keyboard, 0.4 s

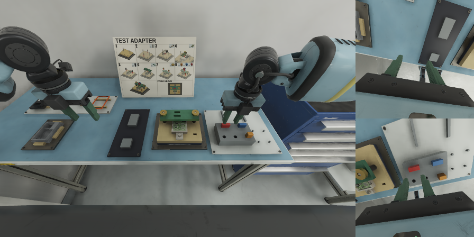R 200 347 284, 0 100 1, 100 0 -3, 32. L -314 304 264, 0 100 0, 100 0 1, 62. Base. Head 0 50. Camera 1307, 0 77 64, 100 0 0

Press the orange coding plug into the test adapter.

R> d71 f16 s28 q2
